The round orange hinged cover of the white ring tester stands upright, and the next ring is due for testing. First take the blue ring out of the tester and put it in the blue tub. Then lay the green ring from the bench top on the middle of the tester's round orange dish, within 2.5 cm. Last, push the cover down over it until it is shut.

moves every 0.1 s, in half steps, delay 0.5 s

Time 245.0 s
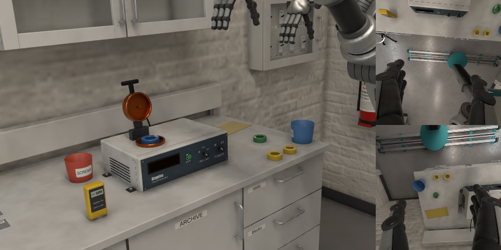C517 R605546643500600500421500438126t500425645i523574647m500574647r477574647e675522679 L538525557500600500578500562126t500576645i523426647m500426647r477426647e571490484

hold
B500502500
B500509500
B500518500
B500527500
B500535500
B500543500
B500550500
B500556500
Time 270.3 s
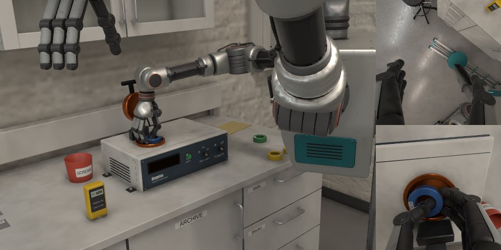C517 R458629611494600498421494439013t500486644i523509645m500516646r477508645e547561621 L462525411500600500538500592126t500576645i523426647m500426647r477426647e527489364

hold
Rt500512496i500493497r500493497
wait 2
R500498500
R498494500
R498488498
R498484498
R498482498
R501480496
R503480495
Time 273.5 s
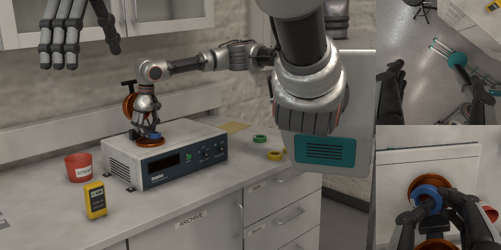C517 R460622610494600498421494439012t500485646i523508644m500515645r477506644e548558623 L462525411500600500538500592126t500576645i523426647m500426647r477426647e527489364

R575490531
R576494536498500498500
R576496538
R576500540
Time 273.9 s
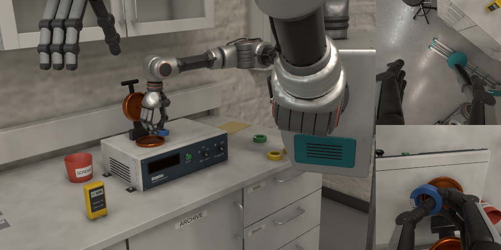C517 R470620613494600496422493438012t500485646i523508644m500515645r477506644e560556630 L462525411500600500538500592126t500576645i523426647m500426647r477426647e527489364

R576500540
R574500537
R574500537
R574498539
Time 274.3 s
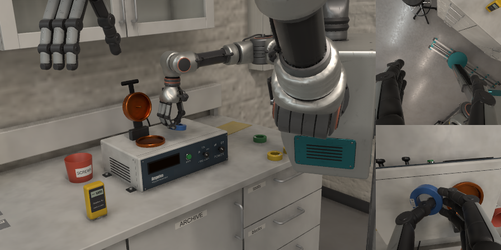C517 R486618621495600496422493438012t500485646i523508644m500515645r477506644e576555636 L462525411500600500538500592126t500576645i523426647m500426647r477426647e527490364

R574500539
R574502539
R576500540
R576498538
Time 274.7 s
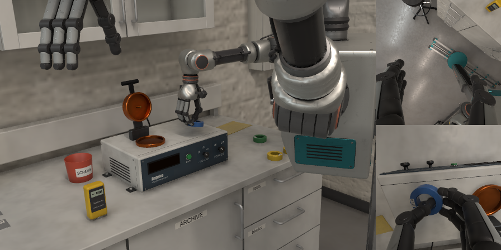C517 R505618630495600496422493438012t500485646i523508644m500515645r477506644e593556640 L462525411500600500538500592126t500576645i523426647m500426647r477426647e527490364

R574500537
R574502539
R574502539
R572504537
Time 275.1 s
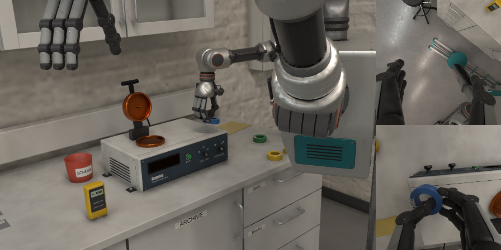C517 R521619639495600495422493438012t500485646i523508644m500515645r477506644e610556640 L462525411500600500538500592126t500576645i523426647m500426647r477426647e527490364

R572506537
R574508537
R576508536
R576508536
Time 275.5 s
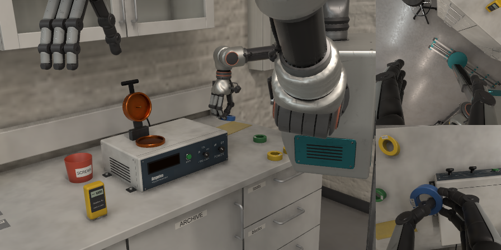C517 R537619647495600495422493438012t500485646i523508644m500515645r477506644e625555637 L462525411500600500538500592126t500576645i523426647m500426647r477426647e527490364

R576508536
R574508537e550502475 Le500498500
R574508537
R574508537
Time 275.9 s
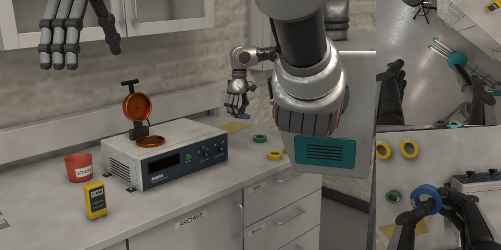C517 R554621655495600495422493438012t500485646i523508644m500515645r477506644e639555633 L462525411500600500538500592126t500576645i523426647m500426647r477426647e527490364

R576510536
R576508536
R577510534
R575510533e531500480
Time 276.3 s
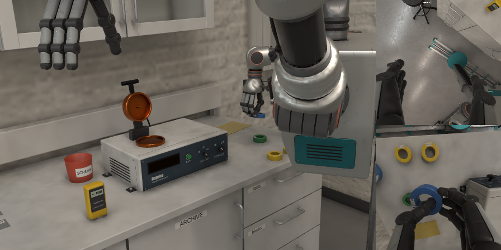C517 R568623662495600495422493438012t500485646i523508644m500515645r477506644e650554628 L462525411500600500538500592126t500576645i523426647m500426647r477426647e527490364

R575508535e529504479
R575508535e524502482
R575508535e520500484
R573508533e517500487
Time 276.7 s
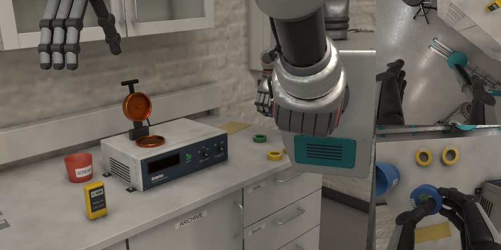C517 R587625671495600495422493438012t500485646i523508644m500515645r477506644e658553622 L462525411500600500538500592126t500576645i523426647m500426647r477426647e527490364

R569508530e515500489
R562508529e510500492
R548506524
R535504519
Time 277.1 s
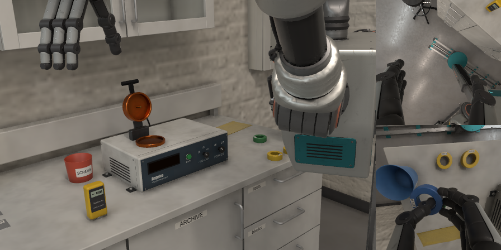C517 R603628679495600495422493438012t500485646i523508644m500515645r477506644e663554618 L462525411500600500538500592126t500576645i523426647m500426647r477426647e527490364

R518500510
hold
hold
hold
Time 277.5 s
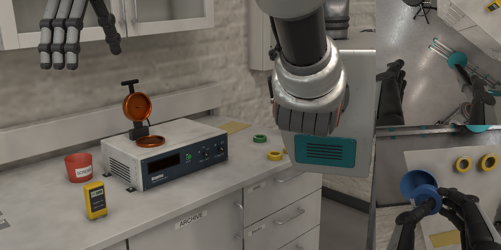C517 R616629684495600495422493438012t500485646i523508644m500515645r477506644e665554616 L462525411500600500538500592126t500576645i523426647m500426647r477426647e527490364

hold
R500506500
R502514500500500502500
R504522501
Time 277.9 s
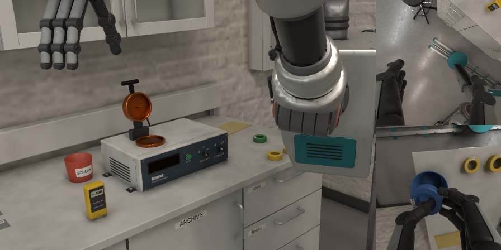C517 R619630686495600495422493438012t500485646i523508644m500515645r477506644e665554616 L462525411500600500538500592126t500576645i523426647m500426647r477426647e527490364

R504528501497500504500
R502532500497500504500
R504534501497500504500
R504534501497500504500
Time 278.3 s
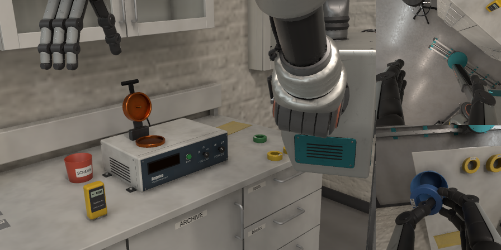C517 R619631686495600495422493438012t500485646i523508644m500515645r477506644e665554616 L462525411500600500538500592126t500576645i523426647m500426647r477426647e527490364

R504530501497500504500
R504524501
R502516500500500502500
R500506498
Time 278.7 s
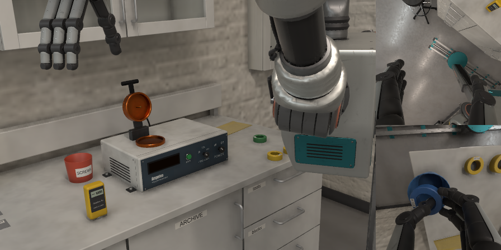C517 R620638687492599493422490438012t500485646i523508644m500515645r477506644e664555618 L462525411500600500538500592126t500576645i523426647m500426647r477426647e527490364

hold
hold
hold
Rt500496500i500502500m500504500r500505502
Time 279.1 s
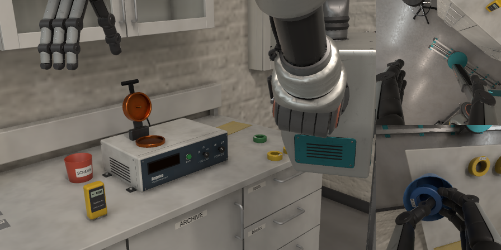C517 R621644687490599491422487438012t500485646i523508644m500515645r477506644e662556619 L462525411500600500538500592126t500576645i523426647m500426647r477426647e527490364

Rt500495498i500504500r500508503
Rt500495498i500505500m500504499r500508503
R500500500t500495498i500503500m500503500
Rt500491500i500500501m500501501r500499500
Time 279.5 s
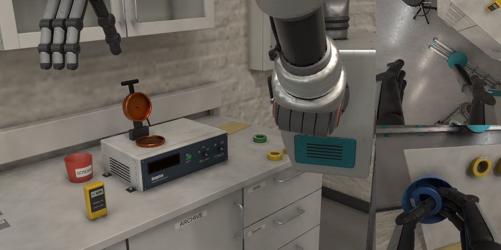C517 R621645687490599491422487438012t500485646i523508644m500515645r477506644e662556619 L462525411500600500538500592126t500576645i523426647m500426647r477426647e527490364

Rt500490501i500498501m500499501r500496499
Rt500487502
Rt500488502
Rt500492502
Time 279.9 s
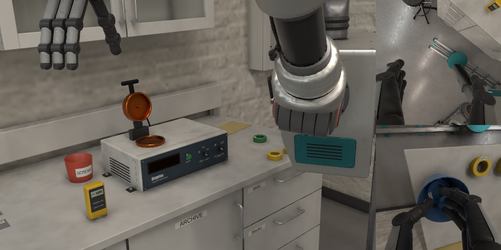C517 R620644687490599492422487438022t500480644i523512644m500519645r477514647e662556619 L462525411500600500538500592126t500576645i523426647m500426647r477426647e527490364

Rt500498502
Rt500507501
Rt500512499
R500500500t500513498
